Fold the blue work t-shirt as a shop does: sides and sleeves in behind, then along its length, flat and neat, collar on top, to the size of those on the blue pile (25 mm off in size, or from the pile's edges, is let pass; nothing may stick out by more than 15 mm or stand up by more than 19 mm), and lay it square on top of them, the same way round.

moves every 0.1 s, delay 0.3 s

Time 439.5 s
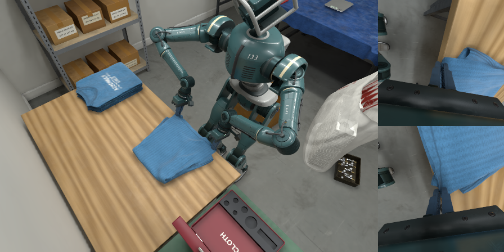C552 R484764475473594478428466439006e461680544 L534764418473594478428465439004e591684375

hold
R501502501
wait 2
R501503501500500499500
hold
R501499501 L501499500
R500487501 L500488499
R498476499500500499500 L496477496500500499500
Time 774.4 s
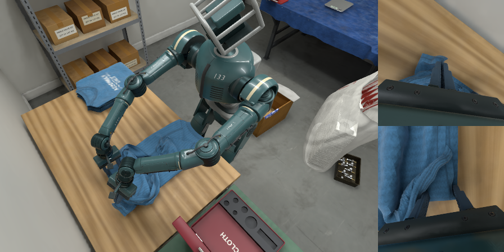C552 R407764388501600492424496435054e439689458 L424746342466590473419486557004e517681363

L495519513498499495500
L496521511498499495500
L497522512498500495500
L499514509497500496500
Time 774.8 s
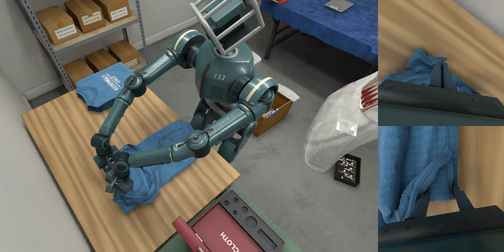C552 R406764389501600492424496435054e439689458 L421752348473591470417494556004e509684374

L501504504
L502500499499499499500
hold
hold
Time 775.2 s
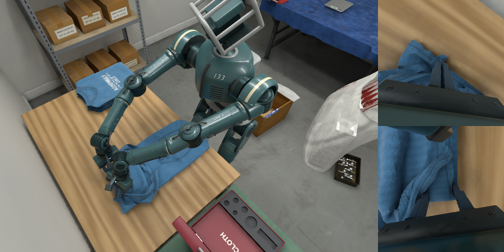C552 R407764389502600491424496435054e438689458 L419759352477592468417499556004e502689387

hold
hold
hold
L501501504500499499500
L503501507501498498500
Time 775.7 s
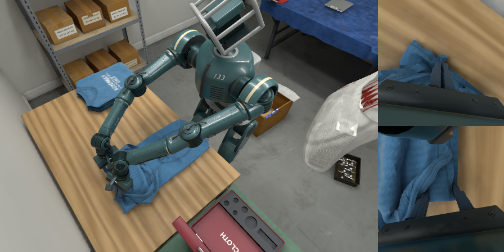C552 R407764388501600492424495435054e439689458 L420759352478592468417499555004e502689388

L503501509502498498500
L503501507502498499524
L501500505
hold
L499498501
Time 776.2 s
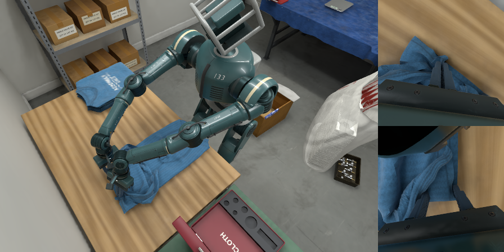C552 R407763388501600491424495435054e438689458 L421759354481593469415500553004e502689388

L499497501
hold
L498496500
L499492501501498501500
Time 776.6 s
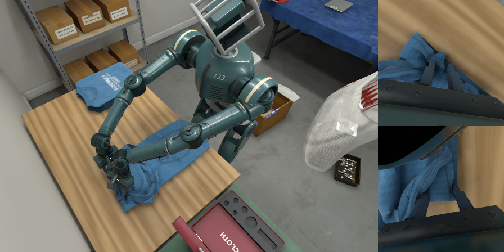C552 R407763388501600491425495434054e438689459 L422759355482593470415500552028e503689386

L500487501503496502500
L500482500504495503500
L499478499505494504500
L498475499506494504500
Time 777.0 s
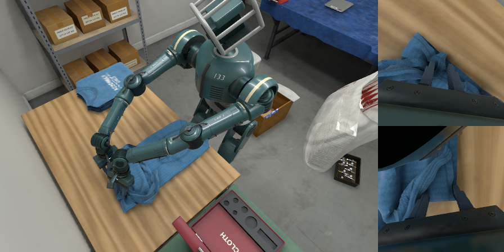C552 R407763388501599490425494434054e438688459 L422758355483594470414501551028e503688385

L498473497507493505526
L498474494508489508500
L499476490509486510500
L500477488511484511500
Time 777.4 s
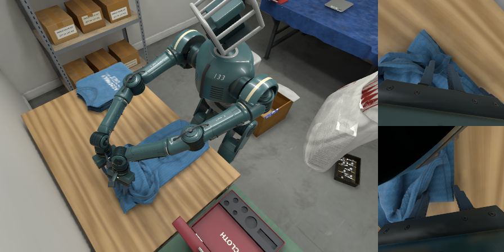C552 R407760386502599487425493435054e437687459 L424754356486595471410500544028e504685382

L500477487512483512500
L499477487513482513500
L499476488514482513500
L504489494514484509500
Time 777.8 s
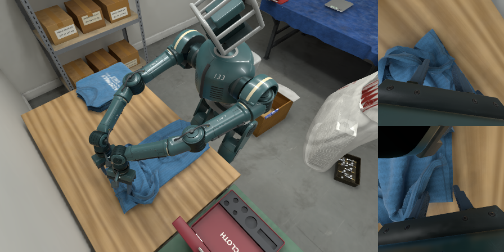C552 R408758385503599485425492435054e437686459 L427752355489595472404497528054e505684379

L507496494510484507500
L506497494508484505500
L505496494507484504500
L505496494506485504500
